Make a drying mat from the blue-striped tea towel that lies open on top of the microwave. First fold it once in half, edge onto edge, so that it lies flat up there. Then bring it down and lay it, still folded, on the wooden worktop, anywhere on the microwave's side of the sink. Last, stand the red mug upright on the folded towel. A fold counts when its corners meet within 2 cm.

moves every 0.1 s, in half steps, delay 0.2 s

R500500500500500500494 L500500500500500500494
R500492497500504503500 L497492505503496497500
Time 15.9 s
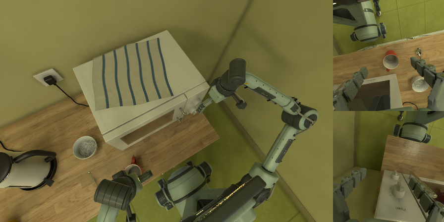C569 R555655315500600500414500449116e628632296 L476654237500600500414500449116e457620158

R499478496501512510480e513484481 L495478515509490495480
R499458493500520518500e523478472 L490460525516480491500
R499440490499528527467e528486474 L486444536521472487474
R499430490499534533500e530492477 L482436544525468484500
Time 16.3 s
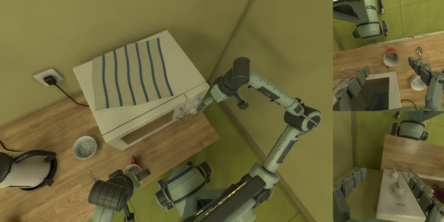C569 R555651314495600500411496455112e629631294 L475651239503600505417505445102e457620158

R497426490499538533473e530492477 L481432548528466484479
R492428491500538534500e529492478 L479434549528464484500
R486436493500538534481e526496481 L479442555530464482480
R474448501499538535500e520498483 L477452565531464484500
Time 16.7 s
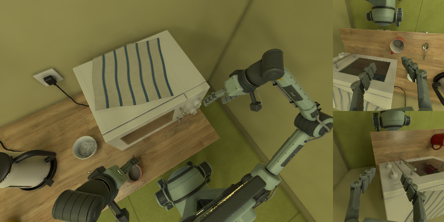C569 R554636312472596504406473480071e635628289 L471637249511596526435526429071e459618158

R458458510499536535485e512496487 L472460572529464485485e487506516
R445470516499536533500e503502500 L470468581528464484500e481508521
R430484523499538533486e495508512 L466480592530464482486
R421492528500538534500 L467488597530464482500e487506525
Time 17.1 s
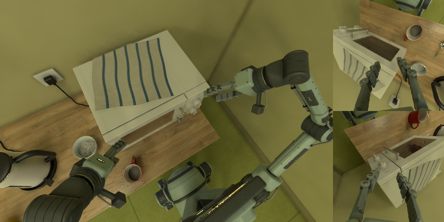C569 R547625313450585515414449507047e640627285 L466626263512586549461550423047e459618161

R420494529500536534487 L467492600531464484486e482510528
R418496528500536534500 L466494598529464485500e485506529
R418498528500536534487 L467494597528466484487e486506533
R421496528500536534500 L467494597528466484500e489506536
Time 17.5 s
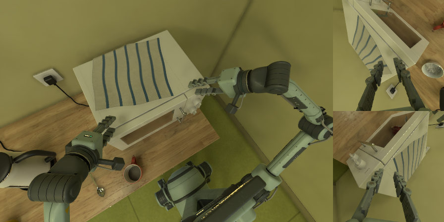C569 R530623319437572531435430529029e638627286 L458623285506572569489569428028e456619167

R423496527500534531492 L467496594529466485493e489510539
R434496522502528527500e467486499 L476496579526472488500e492508536
R453498516501522520500e472496508 L481498558519480492500e495506528
R474500509500514513500e482500510 L490496535512488495500e496504517
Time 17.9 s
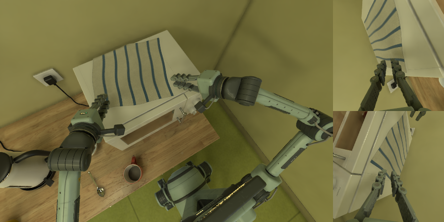C569 R513622325433556548463418543015e632623285 L451622305495557582515582444016e454620176

R490502503
R498500501
hold
R500500500 L500502500
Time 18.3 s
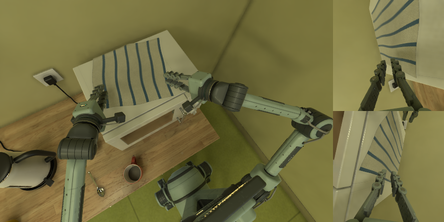C569 R508621327433551554473415546015e627622286 L449621312490551585522585451016e453621180

hold
hold
R492508499501500502500 L498508504502502499500
R479520500 L495520510504504499500
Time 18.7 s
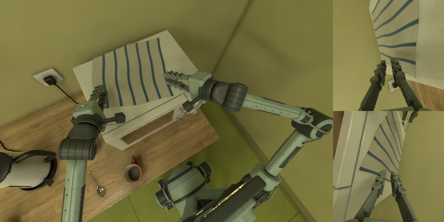C569 R508621327433551554473415546015e627622286 L449621312490551585521585451016e453621180

R467532502504502502500 L490532513504508499500
R466538503506504500500 L489538512504510499500
R474540501 L492538509
R489534499 L497536505503502500500
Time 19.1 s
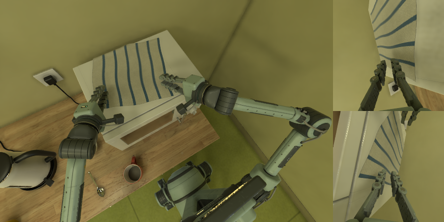C569 R503626327433549556475414544015e625622287 L447626314494549587520586453016e450623180

R500524500 L501526502
R500510500
R504504499500500500500 L506504492
R513502494 L517502480500498500500
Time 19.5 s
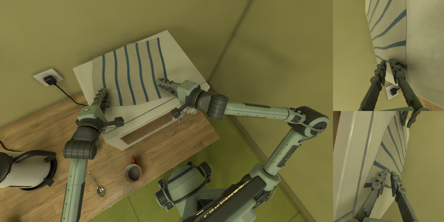C569 R500633327433548557475414543015e624622288 L447633314496547588519587454015e447627179

R521500487 L528500468500494500500
R524500485e522500489 L534498463497492500500
R524500485 L536500462497494500500
R525500484 L536500459500494500500
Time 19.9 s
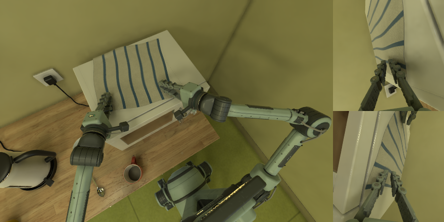C569 R503633325433548557475413543014e627623287 L451633309493547588520587455015e448625174

R525500484e522518510 L534502460500494500500
R525502484e519520516 L537500460498494501500
R524502488 L536502462497494500500e515492469
R524500485 L534500460499494498500e515494469
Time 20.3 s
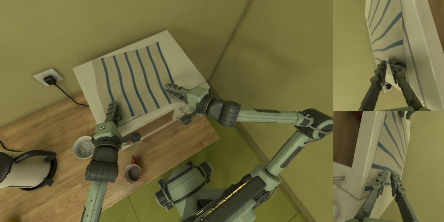C569 R509633321433548557475413543015e632625287 L459633300489547588522587456015e453622166

R523500483 L533500461499494498500e516494470
R521500487e515512503 L529500467500494500500
R513502494e508512506 L520502480
R504502499 L508502493
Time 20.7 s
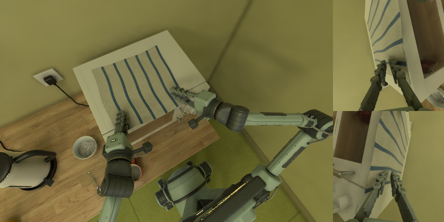C569 R514633318433547557475413543015e637627287 L467633292485547587525587457015e456620158

L500502500497500500500
L500500500
hold
hold
